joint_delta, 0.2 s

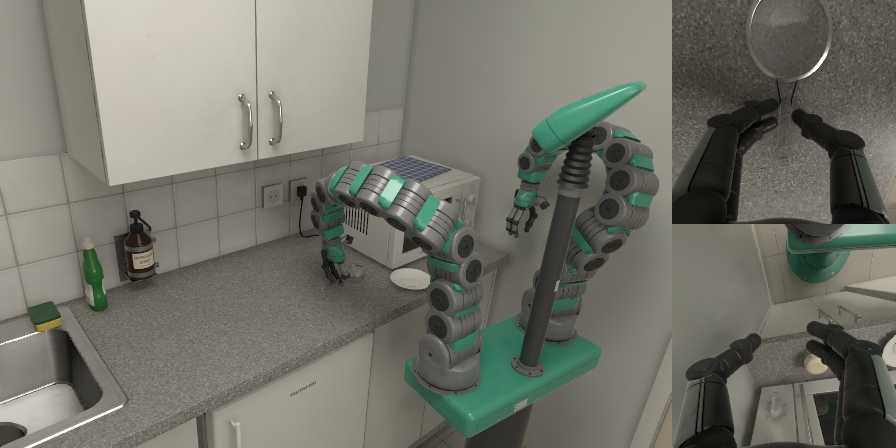R joints 16 -8 8 31 -15 27 -97, 270 -300 181, 0 0 -100, 0 100 0, 50, tips 0 -34 146, 12 33 147, -12 33 147. L joints 5 3 22 27 -34 21 10, 483 292 41, 3 -22 -97, -99 -12 0, 14, tips 0 17 145, 12 -14 147, -12 -14 147. Camera -706 1106 870, 76 -51 -40, -54 -84 5

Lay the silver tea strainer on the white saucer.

R500500500500500500500501t500500500i500500500m500500500 L494495496497513507515486t500492497i500506498m500505498
